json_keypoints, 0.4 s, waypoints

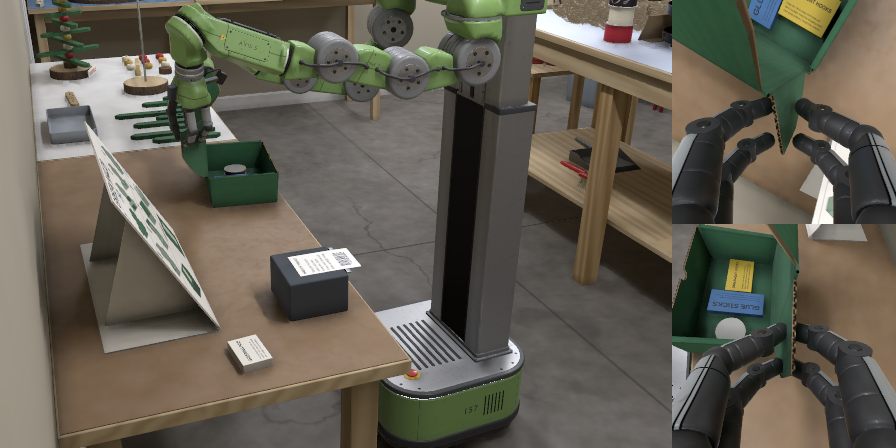R 635 -178 1005, 21 68 -71, 98 -13 16, 0, tips 19 -3 145, 18 9 146, -18 5 145, -18 -7 145. L 714 86 1022, 1 -28 -96, -29 92 -27, 17, tips 18 17 147, 18 -16 147, -18 -16 147, -18 16 147. Base. Camera 1068 1708 1574, -36 -83 -42, -92 40 1
{"right": {"points": [609.8, -258.7, 1090.1, 625.1, -176.2, 1003.7, 644.7, -178.8, 1007.0], "thumb": [18.5, -2.7, 144.6], "index": [18.4, 9.4, 145.8], "middle": [-18.4, 5.4, 145.5], "ring": [-18.4, -6.9, 145.4]}, "left": {"points": [713.5, 119.8, 1136.8, 709.0, 103.4, 1016.6, 719.6, 69.3, 1026.6], "thumb": [18.3, 16.5, 147.0], "index": [18.4, -16.5, 146.6], "middle": [-18.4, -16.1, 146.9], "ring": [-18.4, 16.5, 146.7]}, "base": [0.0, 0.0, 0.000]}

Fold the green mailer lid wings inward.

{"right": {"points": [613.5, -258.8, 1090.0, 628.4, -175.9, 1003.9, 647.9, -178.2, 1007.4], "thumb": [18.8, 22.5, 126.6], "index": [18.4, -32.4, 114.9], "middle": [-18.4, -32.4, 116.0], "ring": [-18.4, 33.7, 115.3]}, "left": {"points": [703.7, 120.4, 1137.5, 704.7, 102.1, 1018.4, 715.1, 84.9, 1023.0], "thumb": [18.3, 6.5, 147.0], "index": [18.4, -8.8, 146.7], "middle": [-18.4, -6.5, 147.0], "ring": [-18.4, 8.8, 146.7]}, "base": [0.1, 0.1, 0.000]}
